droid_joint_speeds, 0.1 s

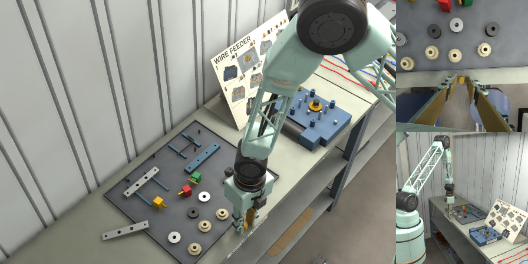R joints -32 44 127 0 9 42, 539 321 811, 0 0 -100, -18 -98 0, 34. Torso joints 146. Base. Camera 122 929 2099, 46 -46 -76, -73 -69 -3

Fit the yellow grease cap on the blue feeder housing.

[0.00, 0.00, 0.00, 0.00, 0.00, 0.00, 1.00, 0.000, 0.000, 0.000, 0.00]
